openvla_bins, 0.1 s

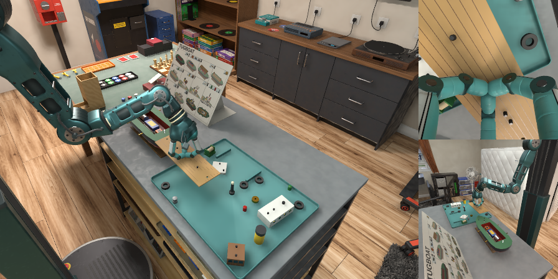R -86 60 941, 0 79 62, -94 -21 27, 0, tips 0 -9 136, 7 4 137, -8 4 136. Base. Camera 1586, 0 -78 -63

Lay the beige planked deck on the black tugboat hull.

116 115 140 128 128 128 0 128 128 128 128 128 128 128 128 128 128 128 128
